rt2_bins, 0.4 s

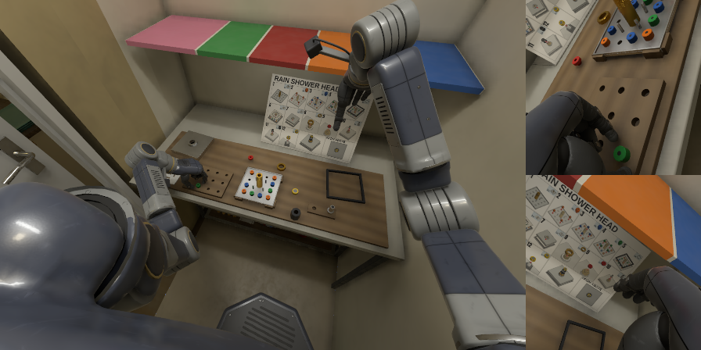R 592 17 372, 0 0 -100, 100 0 0, 96, tips 15 -12 123, 21 106 124, 4 106 125, -13 107 122, -28 104 102. L 421 441 38, 0 0 -100, -80 60 0, 18, tips 15 -24 124, 15 -70 125, 7 -44 74, -10 -40 66, -22 -39 59. Camera 103 31 689, 56 23 -80, 39 -92 0

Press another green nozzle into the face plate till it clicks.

0 128 128 128 128 128 128 0 128 128 128 128 128 128 128 128 128 128 128 128 128 128 128 128 127 128 128 128 128 236 128 121 128 128 135 128 128 128 128 128 128 128 128 128 128
